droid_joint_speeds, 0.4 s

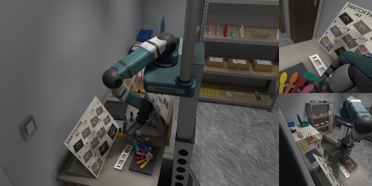R joints -51 96 125 -76 36, 188 211 107, -24 26 -93, 91 39 -13, 0, tips 15 37 124, 16 56 125, 7 45 63. Torso joints 993. Base. Camera -74 1110 1193, 20 -77 -60, -97 -23 -3

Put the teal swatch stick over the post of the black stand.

[-0.77, 0.19, -0.14, -0.33, 0.32, 1.00, 0.000, 0.000, 0.000, 0.000, 0.000, 0.000, 0.000, 0.000, 0.000, 0.000, 0.000, 0.000, 0.000]
